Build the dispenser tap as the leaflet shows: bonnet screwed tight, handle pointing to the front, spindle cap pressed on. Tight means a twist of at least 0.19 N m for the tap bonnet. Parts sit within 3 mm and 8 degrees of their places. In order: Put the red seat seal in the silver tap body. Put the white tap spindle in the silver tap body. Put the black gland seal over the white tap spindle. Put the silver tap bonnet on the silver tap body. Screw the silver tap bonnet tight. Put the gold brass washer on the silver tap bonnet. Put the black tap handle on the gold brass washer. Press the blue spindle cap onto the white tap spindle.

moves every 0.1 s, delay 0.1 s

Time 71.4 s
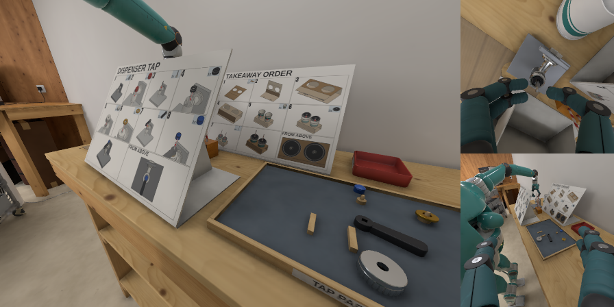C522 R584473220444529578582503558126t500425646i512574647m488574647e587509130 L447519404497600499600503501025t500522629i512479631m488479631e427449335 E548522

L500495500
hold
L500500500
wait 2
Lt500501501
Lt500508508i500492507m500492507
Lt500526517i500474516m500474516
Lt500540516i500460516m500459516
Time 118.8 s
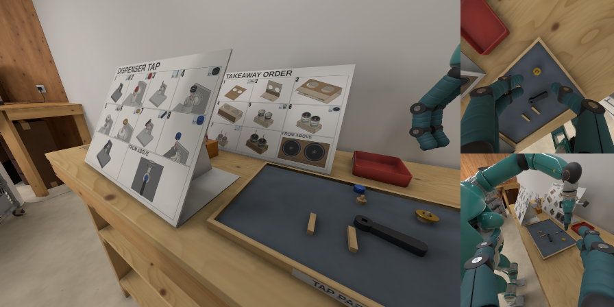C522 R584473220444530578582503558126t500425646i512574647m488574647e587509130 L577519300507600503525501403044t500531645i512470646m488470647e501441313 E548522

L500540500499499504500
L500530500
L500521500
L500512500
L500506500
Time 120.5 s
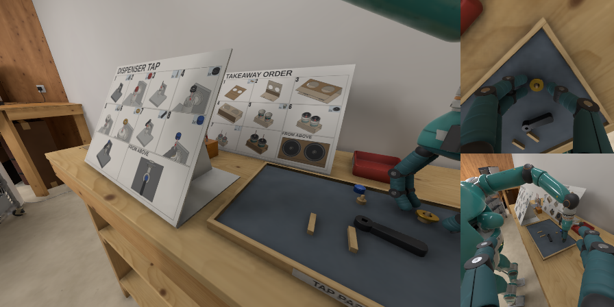C522 R584473220444529578582503558126t500425646i512574647m488574647e587509130 L577543300502600501527501404028t500523645i512477646m488478647e508457312 E548522

Lt500495500i500504500m500505500
Lt500495500i500504500m500505500
Lt500495500i500504500m500505500
Lt500498500i500504500m500502500
Lt500501500i500504501m500500499
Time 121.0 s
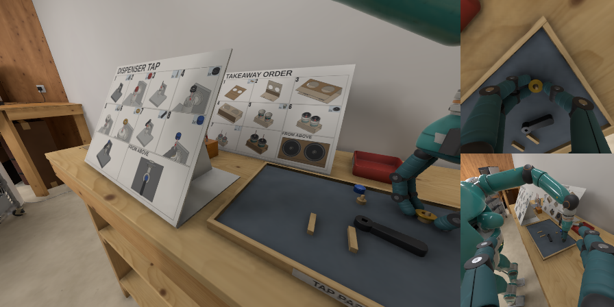C522 R584473220444529578582503558126t500425646i512574647m488574647e587509130 L577543300502600501527501404017t500517646i512482646m488483647e508458312 E548522

Lt500498499i500501500m500503499
Lt500493498i500502499m500505499
Lt500491497i500502498m500506498
Li500503498
L500498500t500494498i500504498m500506498
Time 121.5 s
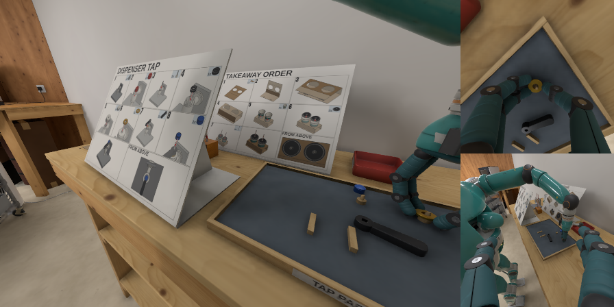C522 R584473220444529578582503558126t500425646i512574647m488574647e587509130 L577543300502600501527501404015t500516645i512482646m488484647e508458312 E548522

L500488500i500505499
L501475500t500494498e498482499
L500463500500500499500
L499455501501500498500m500507498
L500444501502500494500t500493497i500505498
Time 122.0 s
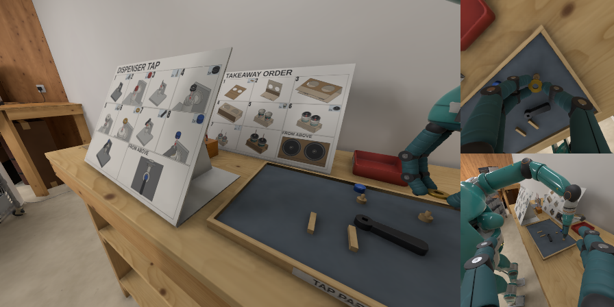C522 R584472220444529578582503558126t500425646i512574647m488574647e587509130 L577531300503600502527501404015t500516645i512483646m488484647e507451312 E548522

L499440500503500490500
L499436500505500486500
L497437501505499483500e466458504
L490439507506497481500t500492497
L480445515507495480500
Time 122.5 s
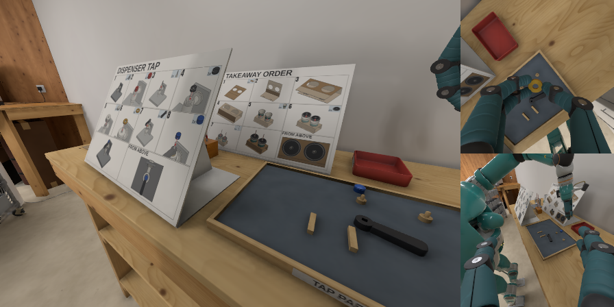C522 R584473219444529578582503558126t500425646i512574647m488574647e587509130 L577498301527596510528502404015t500516645i512483646m488484647e493431315 E548522

L467460526507492480500
L457472534508490480500i500506498m500507498
L451485538508488481500
L449493539508486483500m500508498
L450498539508485486500e441510510
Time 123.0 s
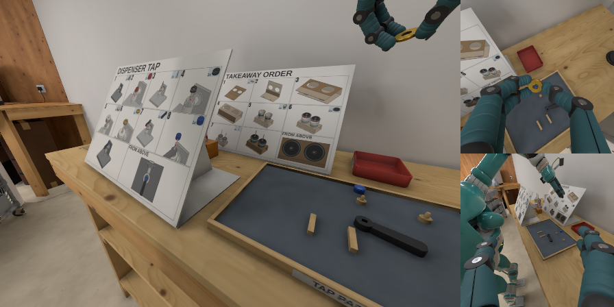C522 R584473220444529578582503558126t500425646i512574647m488574647e587510130 L556481317556577530545502411015t500515645i512483646m488484647e458420323 E548522

L450500540507485489500e446514506
L451500540505484493500e450517504
L450499540503483497500e452517501
L450502540501483500500e456519499
L451499540501483500500
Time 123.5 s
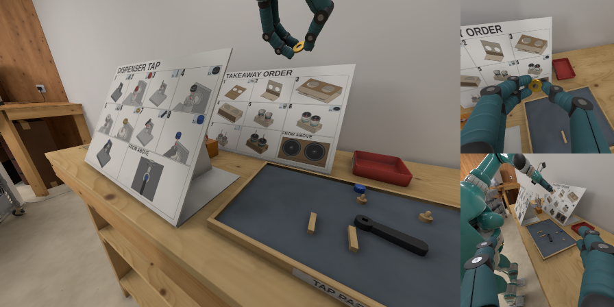C522 R584473220444529578582503558126t500425646i512574647m488574647e587509130 L526480341553565555572501430015t500516645i512483646m488484647e423430326 E548522

L452499541500483501500
L451500541498483502500
L451499541495483503500
L452499541491483505500
L452498542487483507500
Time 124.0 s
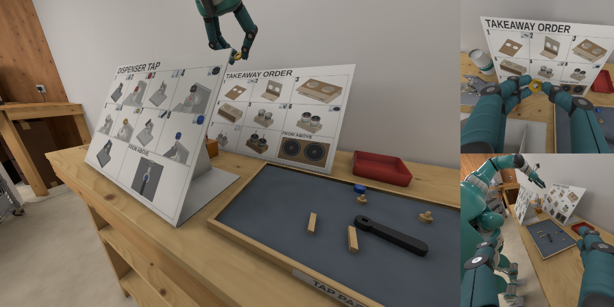C522 R584473220444529578582503558126t500425646i512574647m488574647e587509130 L501480361534569564588500453015t500516645i512483646m488484647e408439323 E548522

L452498542484484507500
L452498542481485507500
L452499542479486507500
L454501542479487505500
L454504542479487504500e518489506
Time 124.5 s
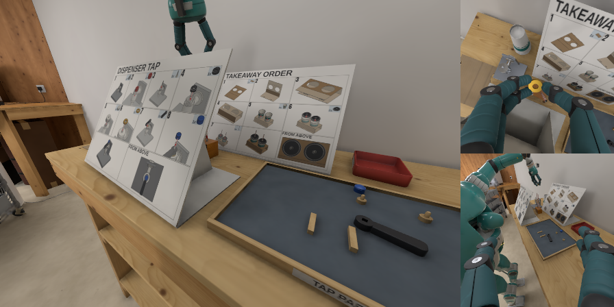C522 R584473220444529578582503558126t500425646i512574647m488574647e587509130 L474480383509591542598500479015t500516645i512483646m488484647e405442322 E548522

L457511539481488504500e524488509
L460516536483490503500e528494512
L465530532485492502500e529504515
L471541527487493501500
L481545518490495501500
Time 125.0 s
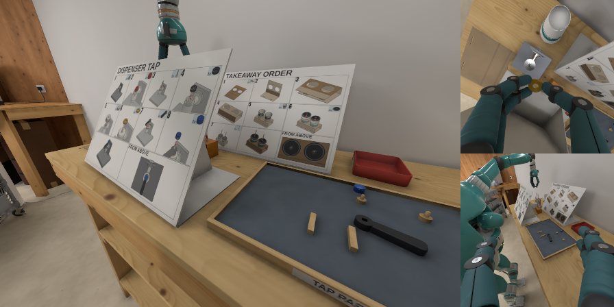C522 R584473220444529578582503558126t500425646i512574647m488574647e587509130 L452491401500600509600501497015t500516645i512483646m488484647e418439328 E548522

L491544508493497500500
L497536502497499500500
L499528501499500500500
L500518500
L500511500
